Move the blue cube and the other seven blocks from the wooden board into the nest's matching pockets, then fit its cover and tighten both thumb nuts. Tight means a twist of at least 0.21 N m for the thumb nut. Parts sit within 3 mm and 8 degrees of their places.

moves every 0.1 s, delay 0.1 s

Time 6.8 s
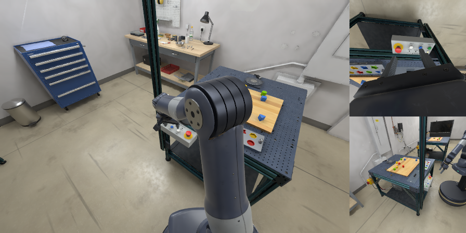C544 R496643378515594532404506529062e518542297 E500543

hold
hold
hold
R507501508501507503500
R513503516502514506500
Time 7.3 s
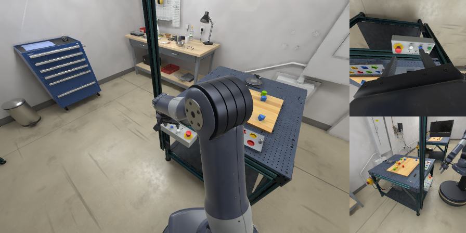C544 R496643378515594532404506529062e518542296 E500543

R517503520503517508500
R517503519503517508500
R517503519503517508500
R517502519504517508500
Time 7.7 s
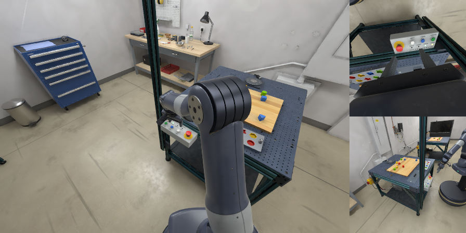C544 R502644386513594532414495550062e520544301 E500543

R519502518504517508500
R520502518504517508500
R521502518504517508500
R521502517504517508500
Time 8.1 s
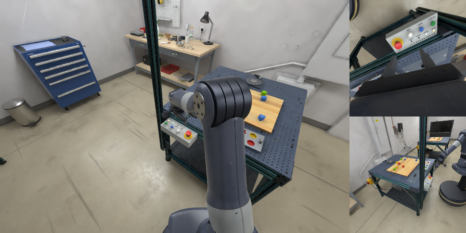C544 R510645394510594534431482570062e523546306 E500543

R522502517504517508500
R523501517504517507500
R523501517504516507500
R524501516504516508500
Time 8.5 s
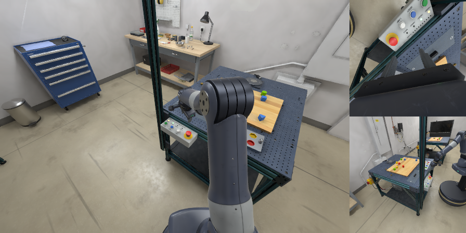C544 R520647402508593537455471584062e527548310 E500543

R526501516504517508500
R527502515504517508500
R527501515504517508500
R527501513504517508500
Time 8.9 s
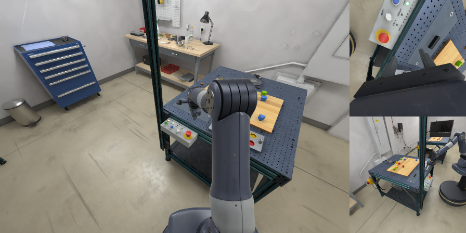C544 R531648409507591540481462590062e532551314 E500543

R529501513505517508500
R529501513505516507500
R530501512505517507500
R530500512505517508500
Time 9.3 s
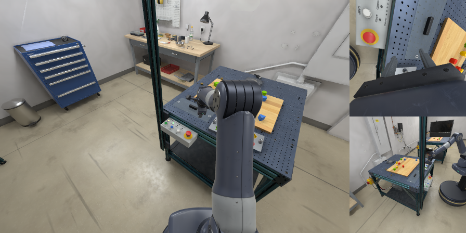C544 R543648416507589544510455589062e538553317 E500543

R531500511505516508500
R532500510505516508500
R533501509505517508500
R534500508505517508500
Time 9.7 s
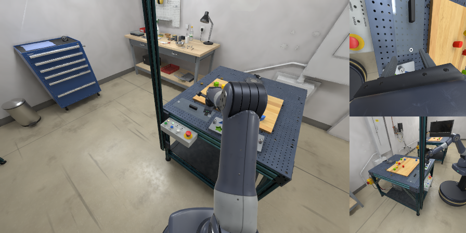C544 R556649421508587549537452580062e544556320 E500543

R534500507505516508500
R535500507506517507500
R535500506506517507500
R535500504505516508500
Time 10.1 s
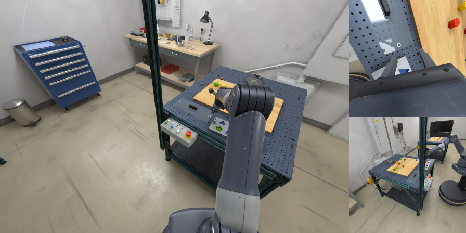C544 R571649425511584553561452563062e550559322 E500543

R538499503506516508500
R537499503506516508500
R537500502506516508500
R538500501506516507500
